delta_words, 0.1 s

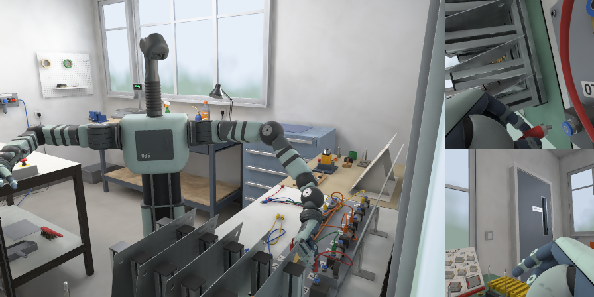R -616 314 825, 78 41 -46, -26 -46 -85, 17, tips 12 19 104, 13 60 105, 6 36 62, -8 34 55. L 249 522 744, 35 69 -63, 87 1 49, 2, tips 16 -29 104, 14 -50 106, 5 -38 53, -8 -36 47. Base. Camera 632, 0 25 97, 100 1 0

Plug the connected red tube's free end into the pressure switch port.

R right 0 close 1t500500500i500499500m500500499r500500500 L down 9 away 1 tipaway 0 close 2t499491497i501510497r500500500 B500500500
